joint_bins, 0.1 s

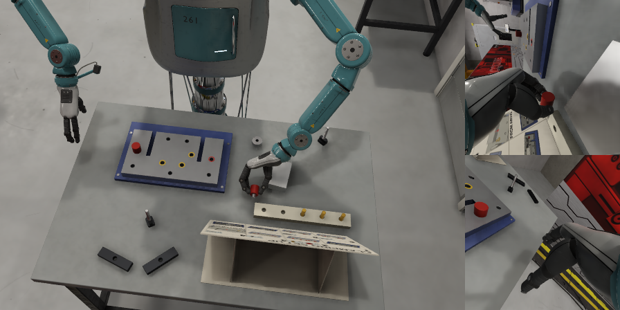R joints -7 92 -30 126 22 -37 73, 349 -389 118, 0 0 -100, 100 0 0, 96, tips 15 -12 123, 21 106 124, 4 106 125. L joints 75 42 -122 82 30 9 -10, 513 177 40, 64 -9 -76, 14 99 0, 22, tips 15 -28 125, 22 -66 126, 4 -65 125. Torso joints 442. Base. Camera 1126 83 1180, -54 1 -84, -3 100 4

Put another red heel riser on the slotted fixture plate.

128 128 128 128 128 128 128 255 128 128 128 128 128 128 128 128 128 133 128 124 131 130 127 133 19 128 128 128 128 128 128 128 128 128 128 128 128 128
